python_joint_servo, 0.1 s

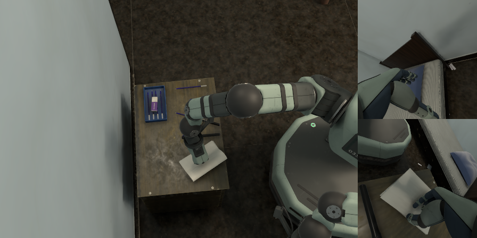R joints 128 22 -45 104 -44 -24 -92, 363 -440 402, -14 -30 -94, 39 86 -33, 9, tips 12 24 105, 13 53 105, 5 37 62, -8 34 55. L joints 137 -6 59 80 60 -15 -2, 545 -47 634, 0 0 -100, -100 0 0, 81, tips 13 10 103, 18 -89 104, 3 -89 105, -11 -90 102. Torso joints 261. Camera 702 -156 1677, -29 -31 -91, -65 76 -5
right.servo_j([2.226, 0.384, -0.785, 1.810, -0.776, -0.413, -1.608])
right.gripper.move(0.009)
right.move_thumb(0.012, 0.024, 0.105)
right.move_index(0.013, 0.053, 0.105)
right.move_middle(0.005, 0.037, 0.062)
right.move_ring(-0.008, 0.034, 0.055)
left.servo_j([2.395, -0.113, 1.034, 1.400, 1.048, -0.265, -0.036])
left.gripper.move(0.081)
left.move_thumb(0.013, 0.010, 0.103)
left.move_index(0.018, -0.089, 0.104)
left.move_middle(0.003, -0.089, 0.105)
left.move_ring(-0.011, -0.090, 0.102)
torso.move(0.261)

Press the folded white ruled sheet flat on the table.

right.servo_j([2.220, 0.344, -0.779, 1.836, -0.748, -0.382, -1.593])
right.gripper.move(0.003)
right.move_thumb(0.012, 0.028, 0.103)
right.move_index(0.013, 0.049, 0.104)
right.move_middle(0.005, 0.037, 0.060)
right.move_ring(-0.008, 0.034, 0.054)
left.servo_j([2.397, -0.113, 1.035, 1.401, 1.048, -0.266, -0.035])
